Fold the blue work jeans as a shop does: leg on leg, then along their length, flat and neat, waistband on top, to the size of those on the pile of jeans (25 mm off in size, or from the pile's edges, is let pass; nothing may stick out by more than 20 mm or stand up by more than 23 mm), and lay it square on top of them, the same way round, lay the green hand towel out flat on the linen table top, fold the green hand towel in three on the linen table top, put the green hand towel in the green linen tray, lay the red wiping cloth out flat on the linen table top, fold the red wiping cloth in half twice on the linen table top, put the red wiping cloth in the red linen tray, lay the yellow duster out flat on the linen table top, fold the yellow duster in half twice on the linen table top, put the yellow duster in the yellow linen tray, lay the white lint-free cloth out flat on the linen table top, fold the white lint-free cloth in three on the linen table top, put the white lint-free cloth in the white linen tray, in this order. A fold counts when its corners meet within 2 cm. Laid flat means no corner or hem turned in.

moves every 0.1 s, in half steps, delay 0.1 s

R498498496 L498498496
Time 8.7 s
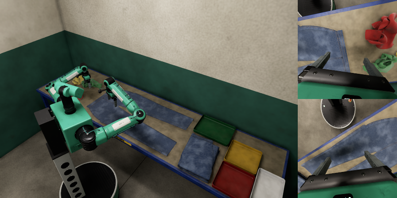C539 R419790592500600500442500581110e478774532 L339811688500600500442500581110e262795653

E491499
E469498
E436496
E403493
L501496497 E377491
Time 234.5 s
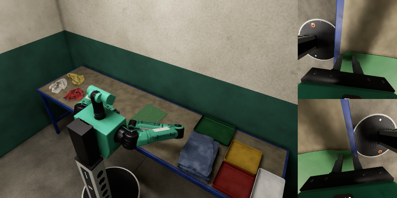C539 R467863546504600505440507420030e553802519 L425863578503600506560494580030e361807644

R492512498 L492512496
R493512497 L495514496
R499510498 L499510498
R499510498 L499508498
R499508498 L499506498
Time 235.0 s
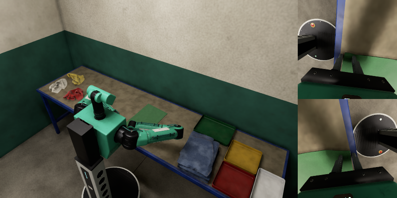C539 R466866546504600505440507420030e553804519 L424866578503600506560494580030e360809643

R499506498 L499506498
hold
R499504498
L500504500
hold
L499502498
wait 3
R499502498
R499502498498500501495 L499502498500500500496
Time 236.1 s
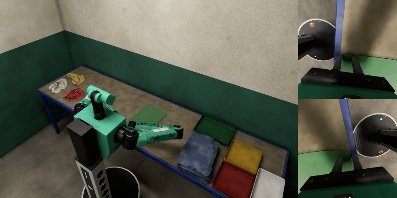C539 R466867546505600506440507420031e552805519 L424867578504600506560493580030e359810643

R500502500500500500500 L500502500502500499500
R502502499502500499496 L500504500502500499495
R503504501503500498500 L501502502503500498500
R501502502503500498495 L501502502503500498494
R501502502503500498500 L502502503503500498500
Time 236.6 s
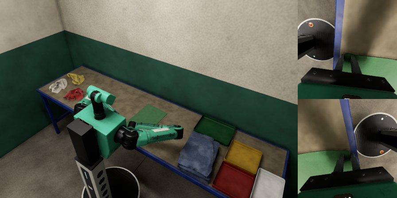C539 R466867546506600507440509420022e552805519 L424867578505600508560491580022e359810643

R501504502503500498494 L502502503503500498495
R501502502503500498500 L502502503503500498500
R504502502502500496494 L503502501503500498494
R504502502502500496500 L503504501503500498500
R501504502503500498497 L501504502503500498496
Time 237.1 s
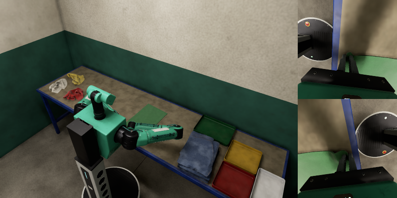C539 R467867547508599510441513421009e552805520 L425867579508599511560487579011e360810643

R501504502503500498500 L501502502503500498500
R501502502503500498500 L502502503503500498500
R502502503503500498500 L501502504503500498500
R503504501503500498500 L499504503503500498500
R502502499 L500504500
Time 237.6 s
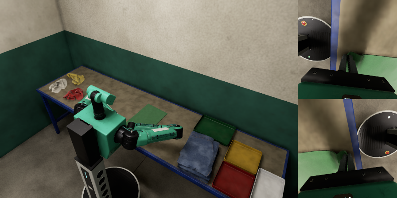C539 R467867548510599513441517421004e552805520 L426867580510599514559483579007e360810643

L500502500
hold
hold
hold
R502490503498500501500 L501488502498500501500
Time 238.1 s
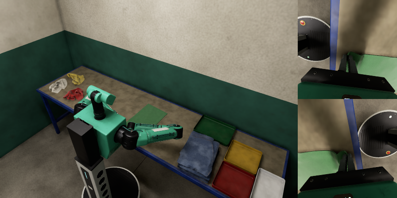C539 R468867548511598514441518421004e552805520 L426867580511598514559482578007e360810643

R506474505495500503500 L505474507496500505500
R510458510492500506500 L508458512493500507500
R511446512492500506500 L512448514492500506495
R514444517492500506500 L514446517490500507500
R518448519490500507500 L516448520490500507500
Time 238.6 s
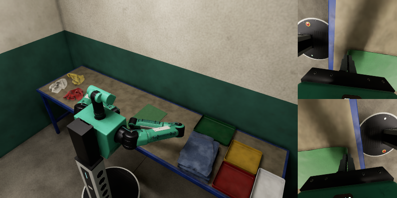C539 R470857551507599509440511420004e554799519 L428857583507599509560489579002e360804645

R521454524490500507500 L521452524491500508500
R522456528491500508500 L524456527491500508500
R524460532491500508500 L526460531490500507500
R528466534490500507500 L527464535492500506500
R529470536492500506500 L526470538492500506500
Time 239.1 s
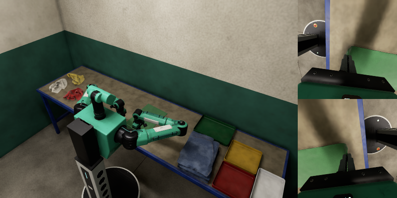C539 R476846559500600499440499420004e558789515 L434846591499600500560501580002e361795647

R531470537492500506500 L529472538490500507500
R534476539492502506500 L530476540491500508500
R536484541490502507500e502486499 L531482542493500507500
R537486543490500507500 L534486542492500506500
R535488544492500506500 L534490542490500507500
